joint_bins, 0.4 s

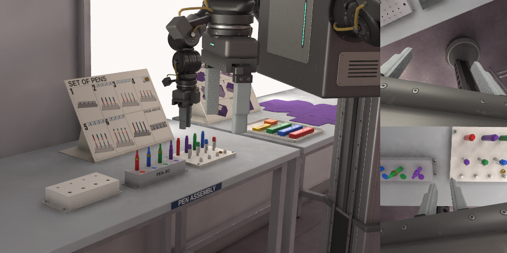R joints 54 99 -94 124 -53 -17 -28, 209 -549 1008, 0 0 -100, -68 -74 0, 24. L joints -31 134 26 119 -60 25 148, 434 413 1272, 0 0 -100, 0 -100 0, 110. Torso joints 936. Base. Camera 730 1197 1465, -29 -93 -25, -96 29 3

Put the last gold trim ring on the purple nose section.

124 165 86 113 178 145 62 57 129 128 128 129 128 129 129 255 127 128 128 128
